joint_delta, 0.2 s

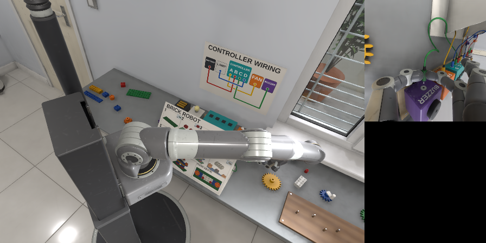R joints 38 80 32 52 -35 106 -169, 629 -115 44, -32 65 -70, -30 63 72, 3, tips 0 -16 158, 30 95 176, 0 10 161, -30 94 176. Torso joints 733. Base. Camera -70 -451 992, 39 56 -73, 85 -52 5

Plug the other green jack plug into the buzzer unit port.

R499502500496499502499497t500517489i500500500m500473480r500500500 B500500500
